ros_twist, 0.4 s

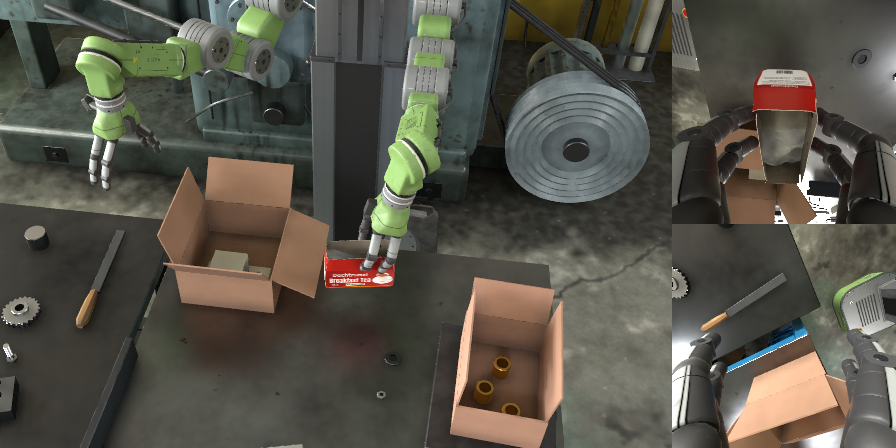R 585 -427 211, 0 1 -100, -90 44 0, 126, tips 18 -74 147, 18 74 147, -18 74 147, -18 -74 147. L 722 115 156, 4 -25 -97, 99 17 0, 56, tips 18 35 146, 18 -36 146, -18 -36 146, -18 35 146. Camera 1769 180 1243, -71 -9 -69, -14 99 1

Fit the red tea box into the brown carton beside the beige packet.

right_twist: {linear: {x: -0.001, y: -0.001, z: 0.000}, angular: {x: 0.00, y: 0.00, z: 0.00}}
right_gripper: {position: 0.126}
right_thumb: {thumb_x: 0.000, thumb_y: 0.000, thumb_z: 0.000}
right_index: {index_x: 0.000, index_y: 0.000, index_z: 0.000}
right_middle: {middle_x: 0.000, middle_y: 0.000, middle_z: 0.000}
right_ring: {ring_x: 0.000, ring_y: 0.000, ring_z: 0.000}
left_twist: {linear: {x: -0.091, y: -0.235, z: 0.053}, angular: {x: -0.02, y: -0.01, z: -0.12}}
left_gripper: {position: 0.041}
left_thumb: {thumb_x: 0.000, thumb_y: 0.000, thumb_z: 0.000}
left_index: {index_x: 0.000, index_y: 0.000, index_z: 0.000}
left_middle: {middle_x: 0.000, middle_y: 0.000, middle_z: 0.000}
left_ring: {ring_x: 0.000, ring_y: 0.000, ring_z: 0.000}
